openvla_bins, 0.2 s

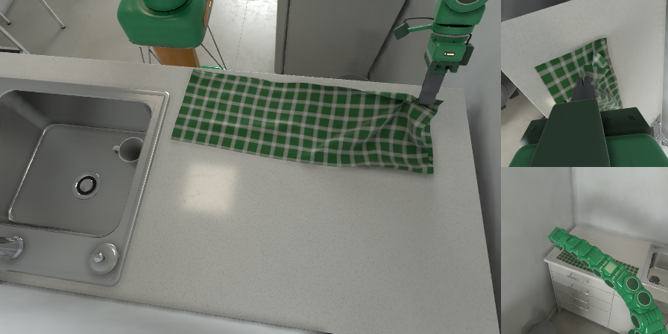R 397 -157 636, 4 79 61, -35 58 -73, 2. Camera 1564, -5 -35 -93

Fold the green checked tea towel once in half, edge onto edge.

142 124 149 119 113 111 7
